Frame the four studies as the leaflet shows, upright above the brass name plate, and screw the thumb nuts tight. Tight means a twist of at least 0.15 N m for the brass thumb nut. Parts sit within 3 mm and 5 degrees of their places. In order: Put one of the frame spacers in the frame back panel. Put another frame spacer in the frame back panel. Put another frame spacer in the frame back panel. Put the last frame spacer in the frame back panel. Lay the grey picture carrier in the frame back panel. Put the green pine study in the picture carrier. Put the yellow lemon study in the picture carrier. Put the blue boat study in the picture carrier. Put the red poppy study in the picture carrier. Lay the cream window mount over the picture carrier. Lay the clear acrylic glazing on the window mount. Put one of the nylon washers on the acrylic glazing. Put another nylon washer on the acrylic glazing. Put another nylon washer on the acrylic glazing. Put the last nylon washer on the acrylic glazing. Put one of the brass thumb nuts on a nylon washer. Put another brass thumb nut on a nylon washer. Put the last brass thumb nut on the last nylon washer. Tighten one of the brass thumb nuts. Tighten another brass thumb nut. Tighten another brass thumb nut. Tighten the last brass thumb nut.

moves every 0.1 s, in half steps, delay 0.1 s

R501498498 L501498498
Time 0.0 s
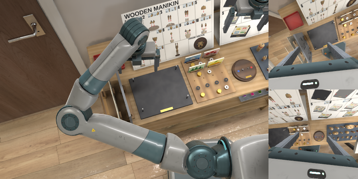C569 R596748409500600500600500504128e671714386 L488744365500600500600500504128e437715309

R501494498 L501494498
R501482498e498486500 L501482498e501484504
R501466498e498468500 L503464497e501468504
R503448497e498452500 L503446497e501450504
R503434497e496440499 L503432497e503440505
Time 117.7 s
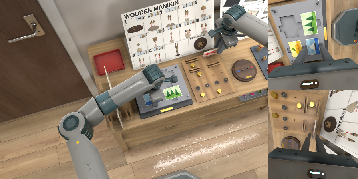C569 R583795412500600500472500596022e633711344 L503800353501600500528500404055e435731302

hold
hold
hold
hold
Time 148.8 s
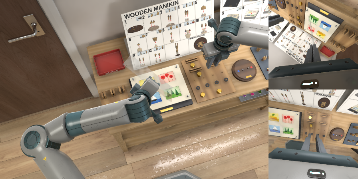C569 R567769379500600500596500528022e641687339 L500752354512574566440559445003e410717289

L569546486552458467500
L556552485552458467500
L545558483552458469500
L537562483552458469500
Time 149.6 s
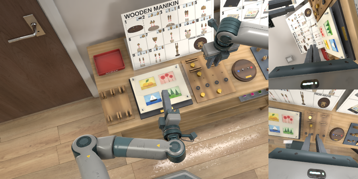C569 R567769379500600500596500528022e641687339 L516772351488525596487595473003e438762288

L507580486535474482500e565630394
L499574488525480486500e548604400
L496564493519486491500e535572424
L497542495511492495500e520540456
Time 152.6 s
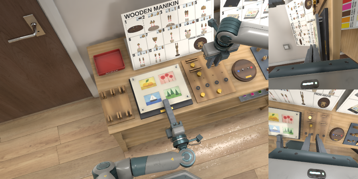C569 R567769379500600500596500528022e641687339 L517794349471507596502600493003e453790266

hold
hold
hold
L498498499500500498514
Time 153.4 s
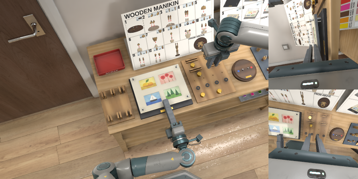C569 R567769379500600500596500528022e641687339 L517794349471508596502600493008e453790266

L502496483
L506496472
L510496463e509516475
L510498463e512524464
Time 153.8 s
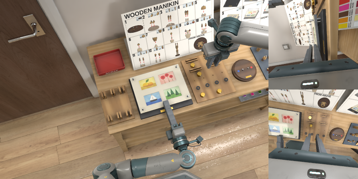C569 R567769379500600500596500528022e641687339 L517794347472508596502600493008e454791265

L506496472e511522469
hold
hold
hold
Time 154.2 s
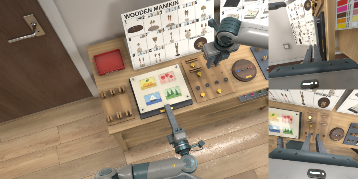C569 R567769379500600500596500528022e641687339 L518794343471508596502600493008e455794260

L500500498
hold
hold
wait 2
R491516488500500500505 L495482497496504491521
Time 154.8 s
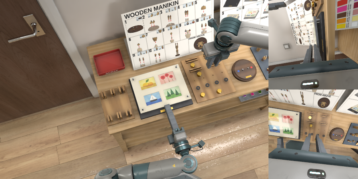C569 R567769379500600500596500528022e641687339 L519794343471507596502600493008e455794260

R484536477 L491464498490510482500
R473564463 L481440498480516466500
R465582455 L471422499471520456500e433466514
R459594448 L453412503460518446500e425456522
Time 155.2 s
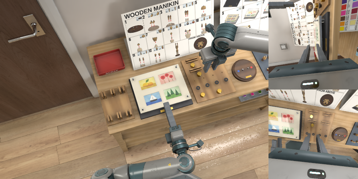C569 R564777375500600499596500528027e639691341 L516787343480520596516597483029e449792260

R459596448 L439410504454514443500e425448530
R465582455 L429416504447510443500e430444535
R473564463 L423420504446506445500e435440540
R482540476 L412428500442498448500
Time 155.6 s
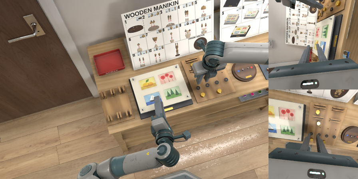C569 R559790369500600499596500528027e636697342 L507776344495546589540582460029e440786264

R490522484 L402438492437492451500
L388450486432484456500e434418544
L379462477430476463500e411394542
L370472471427470470500e389370533
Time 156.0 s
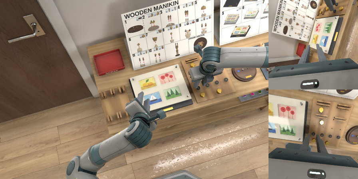C569 R557794366500600499596500528027e634700343 L488766343508576565564546438029e427771272

R500498498 L367478466427466476500e380360516
L364480462430462482500e381356500
L363482459432460489500e391358489
L364488456437460496500e401358480
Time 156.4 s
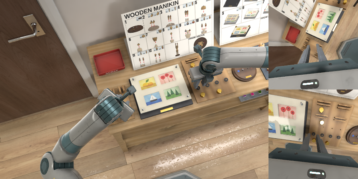C569 R557794366500600499596500528027e635700343 L470764339508593537578517439029e413754274

L368492455441460504500e417364479
L384494460452466507500e435382478
L408496466463472507500e455408482
L439496475475482506500e472440488
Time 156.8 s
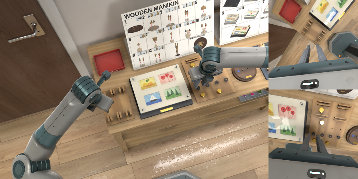C569 R557794366500600499596500528027e635700343 L449763333502600508589502454029e398733270

L468498485486490503500
L486498493
hold
hold
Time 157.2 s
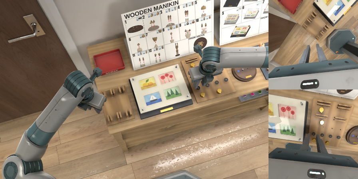C569 R557794366500600499596500528027e635700343 L444762331500600499591499459029e394725268

hold
hold
hold
L504498499
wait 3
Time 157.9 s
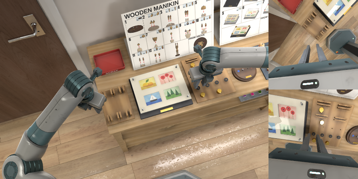C569 R557794366500600499596500528027e635700343 L444763331500600499591500459029e395725269

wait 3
R503520497502500500500
R505542497
R505554497e487526505 L501500498
R502550500
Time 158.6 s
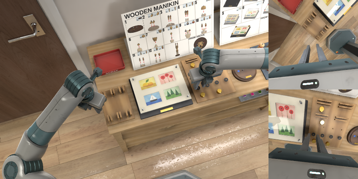C569 R557799366500600500596500528027e634702343 L444763331500600499591500459029e395725269

R500532500
R501518498
hold
hold
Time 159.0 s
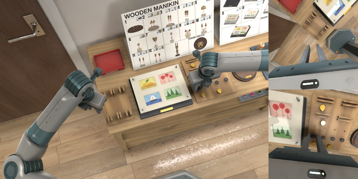C569 R558804366500600500596500528027e633704344 L444763331500600499591500459029e395725269

hold
R500498498500500500497
hold
R500498498500500500497
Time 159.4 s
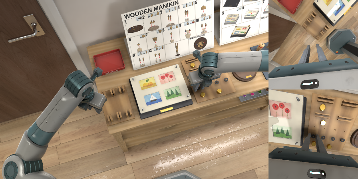C569 R558804366500600500596500528024e633704344 L444763331500600499591500459029e395725269

hold
R501498498500500500497
hold
R502498500500500500497
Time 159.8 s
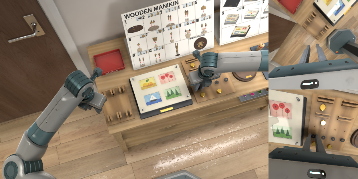C569 R558804366500600500596500528018e633704344 L444763331500600499591500459029e395725269

hold
hold
R500498498
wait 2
R500476498502500500493
R500452498
R496422499
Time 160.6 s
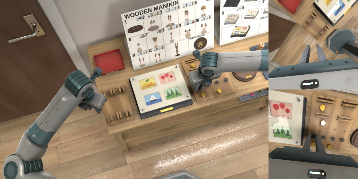C569 R557802366500600500596500528018e633704344 L444763331500600499591500459029e395725269

R488410501
R456420506
R421444513e425476524
R389470518e390488532
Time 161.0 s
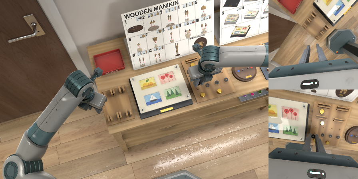C569 R552789367500600501596500528018e630697344 L444763331500600499591500459029e395725269

R373486520e374496532
R367494519500500500500e369508527
R367496519e365508520
R367496521
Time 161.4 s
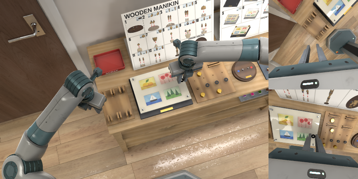C569 R531787371501600500596499528018e610696349 L444763331500600499591500459029e395725269

R367498521
R367496521
R367498521
R367498521e359524486
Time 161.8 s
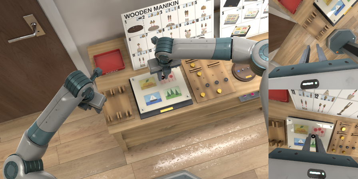C569 R512787374501600499596499528018e594698350 L444763331500600500591500459029e395726269

R369500521e353524479
R373506520e353524469
R383516517
R407524514
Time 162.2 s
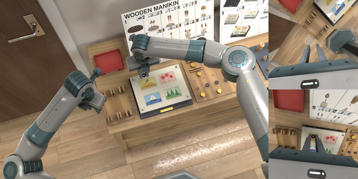C569 R489788378501600499596499528018e565703345 L444763330500600499591500459029e395725269

R435528511
R466524506
hold
R498504500
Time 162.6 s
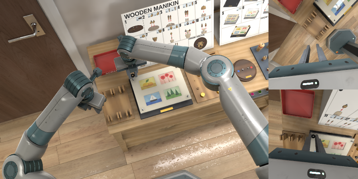C569 R480792379501600500596499528018e555707341 L444763331500600499591499459029e395726269

hold
hold
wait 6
R506498499
hold
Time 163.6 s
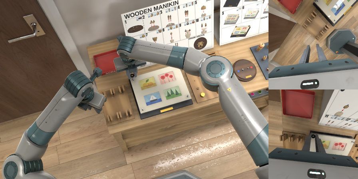C569 R480793379501600500596499528018e555707341 L444763331500600499591499459029e395726269

hold
hold
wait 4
R503500495
R504500491
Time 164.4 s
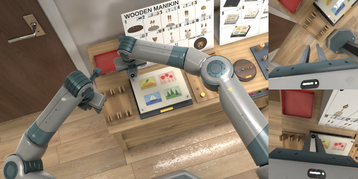C569 R480793379501600500596499528018e555707341 L444763331500600499591499459029e395726269

R505502488
R505504486
R505506486
R504510489
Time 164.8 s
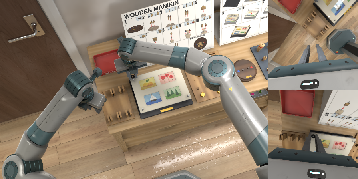C569 R481793378500600500596499528018e557707342 L444763331500600499591499459029e395726269

R504512491
R503512493
R503512495
R501512498
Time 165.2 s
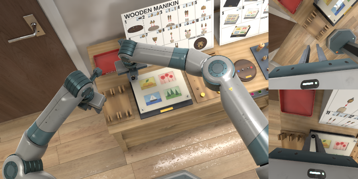C569 R481796377501600500596499528018e557709342 L444763331500600499591499459029e395726269

R501514498
hold
hold
R504500499
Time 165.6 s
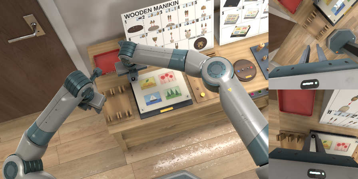C569 R481798377501600500596499528018e556710342 L444763331500600499591499459029e395726269

hold
hold
R504500499500500500514
R504500499500500500509
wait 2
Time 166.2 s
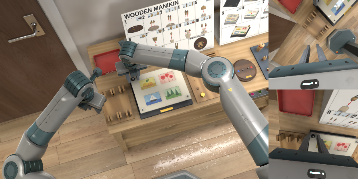C569 R481798377500600500596500528027e557710342 L444763331500600499591499459029e395726269

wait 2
R502492500
R504472499
R514452497
R542440494e545456518
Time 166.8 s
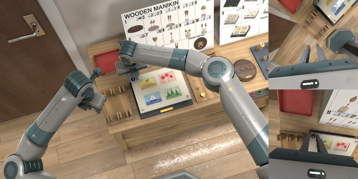C569 R481796377500600500596500528027e557710342 L444763331500600499591499459029e395726269

R576446490e583452530
R608462489
R628480486
R638492486
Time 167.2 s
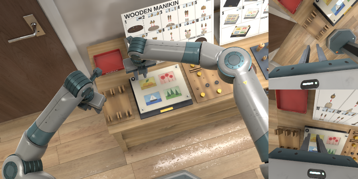C569 R495788376500600501596500528027e574701347 L444763331500600499591499459029e395725269

R640496485e636484517
R642498485e634484509
R640498485
R642498485
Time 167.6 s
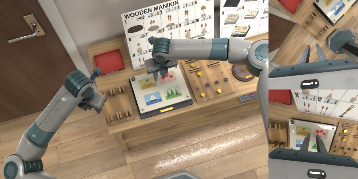C569 R517788374500600501596500528027e597698350 L444763331500600499591499459029e395726269

R642498485
R642498485e628496484
R642498485e628492476
R640500485e625494470
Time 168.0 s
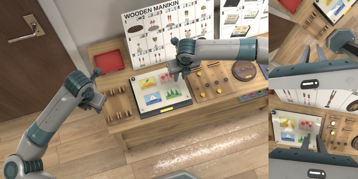C569 R537788372500600501596500528027e613697349 L444763331500600499591499459029e395726269

R638504484e619500466
R632510485e613508463
R620520486e600510462
R594532488
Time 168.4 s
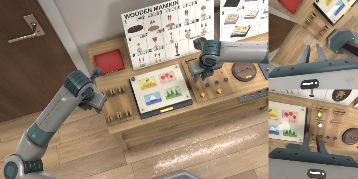C569 R559789371500600501596500528027e634696343 L444763331500600499591499459029e395725269

R562536492
R532526497
R514514497
hold
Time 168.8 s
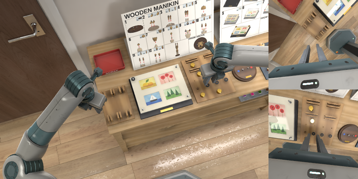C569 R569794370500600500596500528027e643699339 L444763331500600499591500459029e395726269

hold
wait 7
R498498499
hold
hold
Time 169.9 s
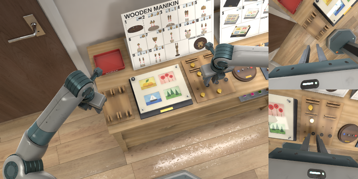C569 R569794370500600500596500528027e643699339 L444763331500600499591500459029e395726269

hold
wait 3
R501520498500500502500
R501542498
R504554499
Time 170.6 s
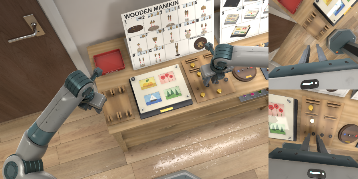C569 R569796369500600500596500528027e643699339 L444763331500600499591500459029e395726269

R502550500
R500534500
hold
hold
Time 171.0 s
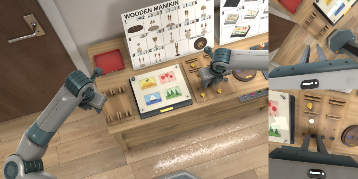C569 R569803370500600500596500528027e643704340 L444763331500600499591500459029e395726269

hold
hold
R501498498500500500497
hold
R501498498500500500497
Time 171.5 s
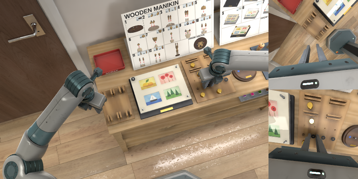C569 R569804370500600500596500528024e643705340 L444763331500600499591500459029e395726269

hold
R500498498500500500497
hold
R500498498500500500497
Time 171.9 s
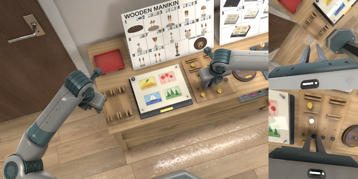C569 R569804370500600500596500528018e643705340 L444763331500600499591500459029e395726269

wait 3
R500474498500500500493
R500450498e502472500 Le502502501
R495420497e500458500
R484406492e494450501
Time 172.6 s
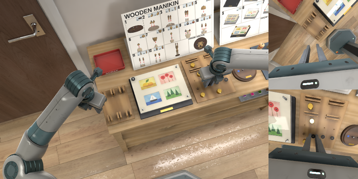C569 R569798370499600500596500528018e643701339 L444763331500600499591500459029e395725269

R450420481e468462514
R415448469e435474528
R386472459e410484536
R374488454
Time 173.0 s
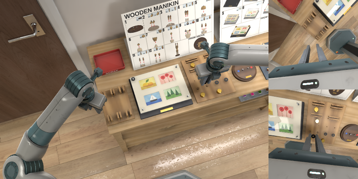C569 R558788366500600500596500528018e636695342 L444763331500600499591500459029e395725269

R369496451
R367496449
R367498449e375502528
R367498449
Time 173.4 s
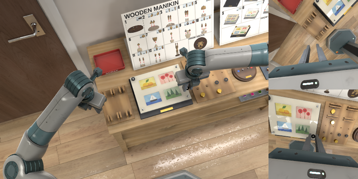C569 R539787359500600500596500528018e623696347 L444763331500600499591500459029e395726269

R367498451
R367498451
R369498451
R369500451e368510498
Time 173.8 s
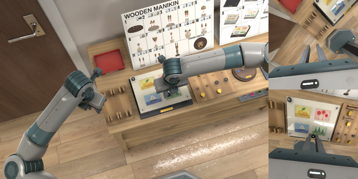C569 R515787351500600500596500528018e597696350 L444763331500600499591500459029e395726269

R373504452e375510493
R380512454
R405524463
R432530473
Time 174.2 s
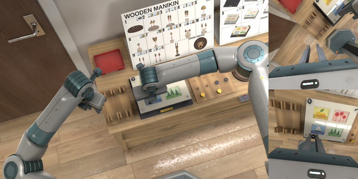C569 R498789344500600499596500528018e582697349 L444763331500600499591500459029e395726269

R464524486
R484514493 L504496499
hold
hold
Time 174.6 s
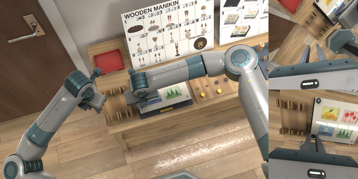C569 R491792342500600500596500528018e573701347 L444763331500600499591499459029e395726269

hold
R501498498
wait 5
R504498499
hold
hold
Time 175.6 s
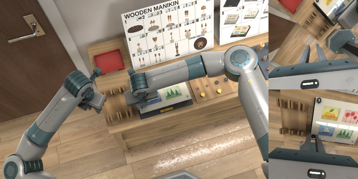C569 R491793342500600500596500528018e573701347 L444763331500600499591499459029e395725269

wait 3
R503498497
R504500493
R505502488
R507504486
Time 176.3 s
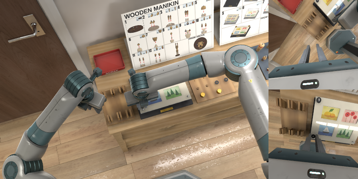C569 R491793341500600500596500528018e573701347 L444763331500600499591499459029e395725269

R505506488
R506510490
R504512493
R503514495
